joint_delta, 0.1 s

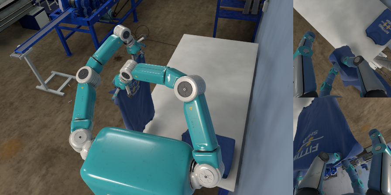R joints 141 15 -97 74 -42 46 172, 369 224 634, 23 52 -83, -1 85 53, 1, tips 0 -8 121, 75 0 122, 0 6 120, -75 0 122. L joints 102 42 -63 49 -83 90 -67, 633 190 635, 31 -24 -92, -18 -96 20, 2, tips 0 5 121, 76 0 122, 0 -10 121, -85 0 118. Torso joints 672. Base. Camera -340 -234 1425, 62 27 -74, 29 -95 -11

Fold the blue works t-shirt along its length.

R518498459537525452501499t500514491i501500500m500483488r500500500 L477511498546496479524498t500486491i500500500m500519488r500500500 T501 B500500500
